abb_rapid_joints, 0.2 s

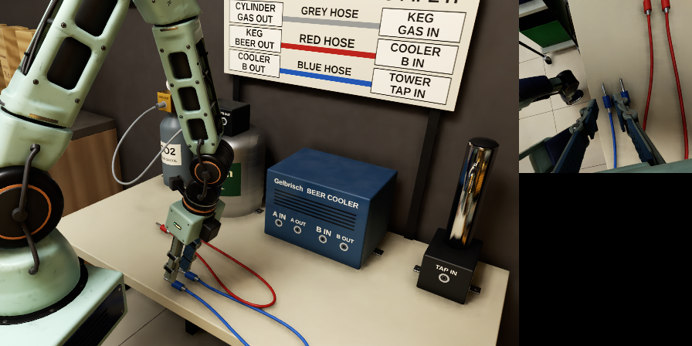R joints 36 25 -2 141 46 28 -152, 301 -90 821, 11 32 -94, 95 -31 0, 30. Torso joints 330. Base. Camera -338 -428 1358, 88 24 -41, 27 -96 3
MoveAbsJ [35.6,25.4,-1.6,140.9,45.9,28.0,-152.3], vmax, fine, tool0;
g_MoveTo 30.5;
Set_torso [330.0];
Set_base [0.0,0.0,0.0];

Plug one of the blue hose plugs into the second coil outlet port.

MoveAbsJ [38.7,30.3,1.6,140.4,50.1,24.0,-157.5], vmax, fine, tool0;
